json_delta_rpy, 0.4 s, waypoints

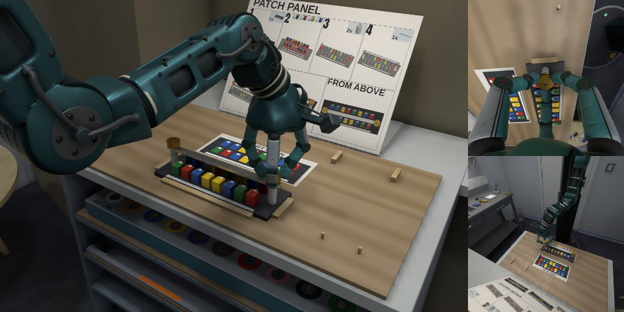R 425 -291 76, 0 0 -100, -47 88 0, 23, tips 0 -21 152, 17 10 152, -17 10 152. Base. Camera -178 -289 464, 86 9 -51, 10 -99 0

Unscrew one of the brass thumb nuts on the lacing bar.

{"arm": {"position": {"x": 0.5, "y": -0.4, "z": 2.5}, "rotation": {"roll": -0.2, "pitch": 0.0, "yaw": -49.5}, "grip": 0.24, "thumb": {"thumb_x": 0.0, "thumb_y": -6.3, "thumb_z": 0.1}, "index": {"index_x": 5.6, "index_y": 3.4, "index_z": 0.0}, "middle": {"middle_x": -5.6, "middle_y": 3.4, "middle_z": 0.1}}}
